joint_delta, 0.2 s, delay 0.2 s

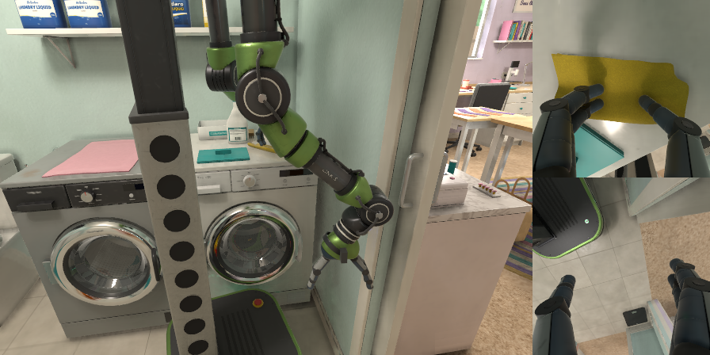R joints 21 -6 57 0 -86 0, 253 -287 731, 7 -3 -100, 94 -34 8, 126, tips 0 -75 146, 12 74 147, -12 74 147. L joints 55 -2 81 36 -95 66, 322 454 882, -1 1 -100, 53 -85 -2, 48, tips 0 33 145, 12 -32 147, -12 -32 147. Torso joints 838. Base. Camera -101 -761 1282, 29 87 -41, 95 -33 -2

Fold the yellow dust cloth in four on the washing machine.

Ri500500500m500500500 L500502490500507495500t500500500i500500500m500500500 B500500500
